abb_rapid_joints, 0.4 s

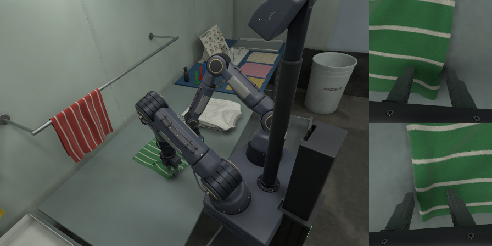R joints -20 57 -4 105 -35 28 -40, 427 -60 850, 1 0 -100, 100 0 1, 46. L joints -10 53 -3 109 -42 27 -43, 428 123 849, 1 0 -100, -100 1 -1, 46. Torso joints 592. Base. Camera -217 599 1772, 57 -54 -61, -74 -66 -11
T_ROB_R: MoveAbsJ [-20.3,57.1,-4.3,105.2,-35.1,28.1,-39.7], vmax, fine, tool0;
T_ROB_R: g_MoveTo 45.8;
T_ROB_L: MoveAbsJ [-10.4,53.1,-3.1,108.8,-41.7,26.9,-43.0], vmax, fine, tool0;
T_ROB_L: g_MoveTo 45.6;
Set_torso [592.3];
Set_base [0.0,0.0,0.0];

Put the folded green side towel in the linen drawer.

T_ROB_R: MoveAbsJ [-19.6,59.5,-5.3,104.6,-35.9,25.9,-39.4], vmax, fine, tool0;
T_ROB_L: MoveAbsJ [-10.7,55.7,-4.4,108.1,-42.6,24.7,-42.0], vmax, fine, tool0;
